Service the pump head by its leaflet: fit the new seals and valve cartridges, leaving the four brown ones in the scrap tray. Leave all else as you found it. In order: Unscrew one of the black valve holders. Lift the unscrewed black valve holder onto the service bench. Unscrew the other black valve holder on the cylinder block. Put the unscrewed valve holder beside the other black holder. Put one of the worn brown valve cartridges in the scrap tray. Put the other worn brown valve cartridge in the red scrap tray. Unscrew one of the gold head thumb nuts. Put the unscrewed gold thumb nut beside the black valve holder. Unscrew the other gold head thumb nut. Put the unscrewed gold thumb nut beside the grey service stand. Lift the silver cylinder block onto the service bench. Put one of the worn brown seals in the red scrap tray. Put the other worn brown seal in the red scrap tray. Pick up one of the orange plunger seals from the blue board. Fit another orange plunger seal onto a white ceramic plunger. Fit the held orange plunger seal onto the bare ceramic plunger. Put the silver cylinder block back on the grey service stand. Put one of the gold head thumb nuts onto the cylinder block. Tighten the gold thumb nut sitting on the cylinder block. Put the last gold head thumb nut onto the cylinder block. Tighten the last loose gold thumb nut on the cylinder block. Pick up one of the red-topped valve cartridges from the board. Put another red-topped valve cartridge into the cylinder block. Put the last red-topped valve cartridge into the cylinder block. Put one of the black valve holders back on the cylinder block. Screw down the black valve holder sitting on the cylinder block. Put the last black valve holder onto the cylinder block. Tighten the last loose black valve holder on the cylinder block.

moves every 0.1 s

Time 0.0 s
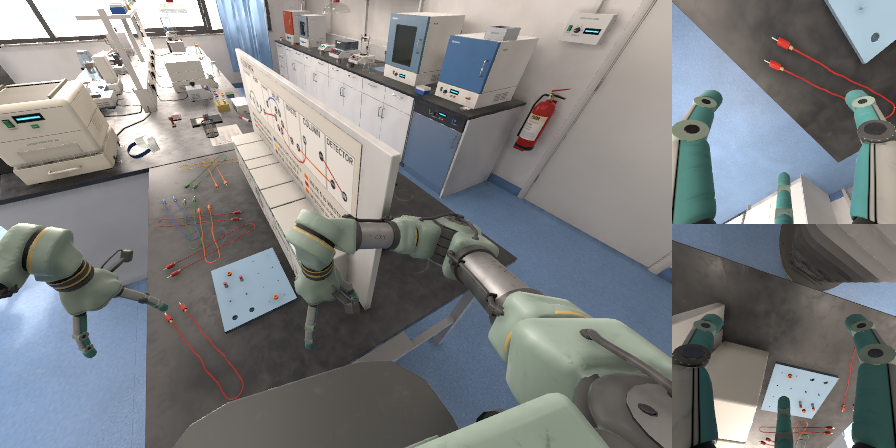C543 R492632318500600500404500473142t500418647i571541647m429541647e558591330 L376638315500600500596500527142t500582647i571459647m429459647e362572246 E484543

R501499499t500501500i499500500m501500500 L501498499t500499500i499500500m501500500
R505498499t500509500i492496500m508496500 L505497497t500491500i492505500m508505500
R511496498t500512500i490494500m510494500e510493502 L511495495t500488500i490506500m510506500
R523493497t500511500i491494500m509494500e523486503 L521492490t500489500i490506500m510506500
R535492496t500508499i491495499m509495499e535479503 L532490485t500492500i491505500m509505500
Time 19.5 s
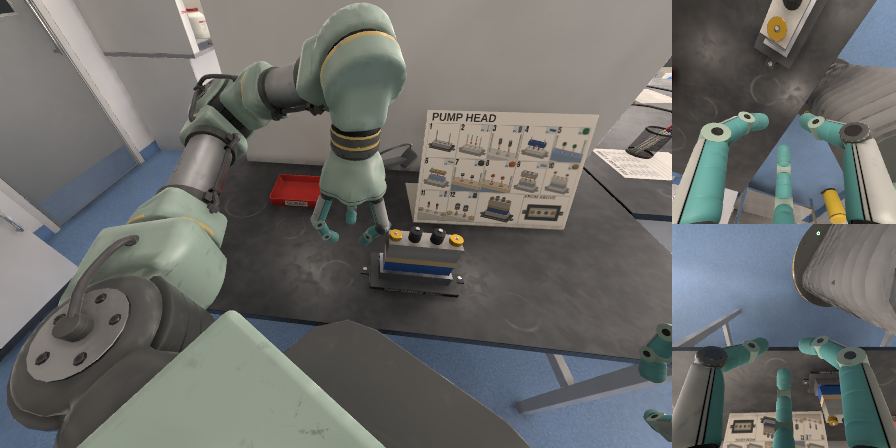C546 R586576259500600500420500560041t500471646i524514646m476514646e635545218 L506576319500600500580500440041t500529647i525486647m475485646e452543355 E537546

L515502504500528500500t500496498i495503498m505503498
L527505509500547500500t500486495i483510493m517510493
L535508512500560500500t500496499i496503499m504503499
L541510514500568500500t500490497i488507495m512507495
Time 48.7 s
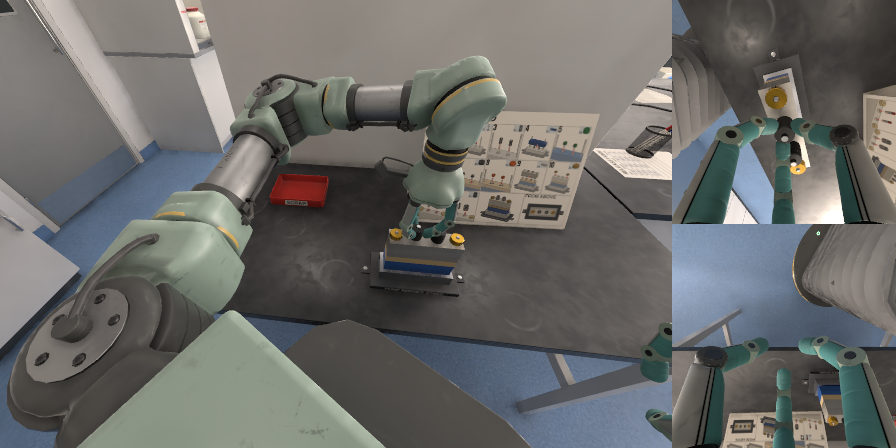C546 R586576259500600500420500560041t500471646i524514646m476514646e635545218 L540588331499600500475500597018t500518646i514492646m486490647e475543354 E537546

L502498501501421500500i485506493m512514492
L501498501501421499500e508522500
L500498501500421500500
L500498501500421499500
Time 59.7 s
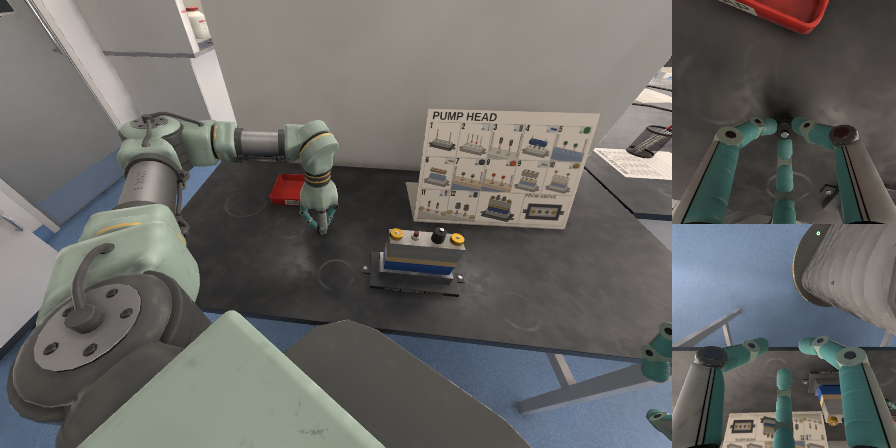C546 R586576259500600500420500560041t500471646i524514646m476514646e635545218 L489621365500600501574500568018t500519647i514491647m486493645e421555348 E537546

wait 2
Lt500494498i493506496m506503497
Lt500501500i500500501m501500500
Lt500502500i501499500m499499500
Lt500503500i502499500m498499500
Lt500503500i503499500m497498500
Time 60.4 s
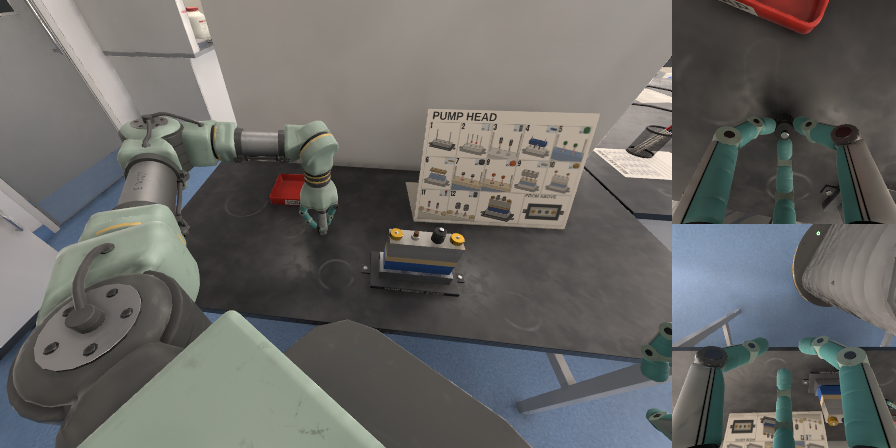C546 R586576259500600500420500560041t500471646i524514646m476514646e635545218 L489622365500600501574500568022t500521647i516489647m485492646e421555348 E537546

Lt500507499i508496499m492495500
Lt500508500i510496500m491494501
L500498498t500506500i508497500
hold
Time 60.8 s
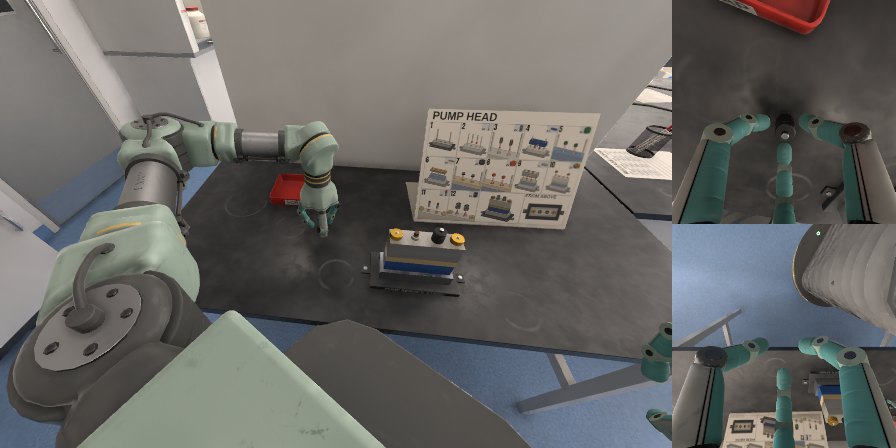C546 R586576259500600500420500560041t500471646i524514646m476514646e635545218 L489622365500600501574500568039t500529647i524486647m477487646e421555348 E537546

Lm498498500
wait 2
L500498499
L500496499
L500493499
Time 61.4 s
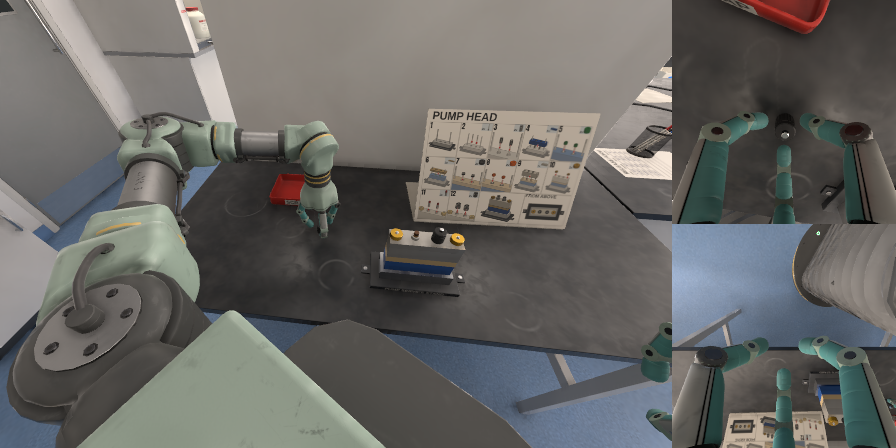C546 R586576259500600500420500560041t500471646i524514646m476514646e635545218 L489622365500600501573500568043t500530647i526485647m475485646e421555348 E537546

L500490499
L500487498
L500484498
L500485498
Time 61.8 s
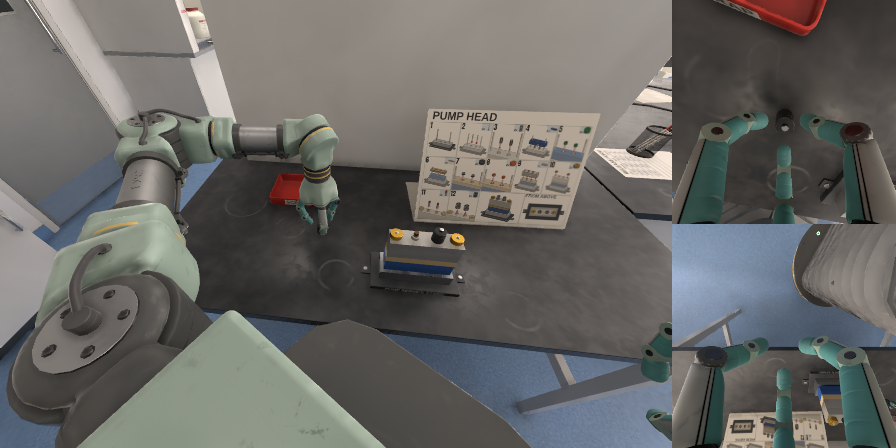C546 R586576259500600500420500560041t500471646i524514646m476514646e635545218 L489618364500600501574500568043t500530647i526485647m475485646e421554348 E537546

L500489498
hold
hold
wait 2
L500497499
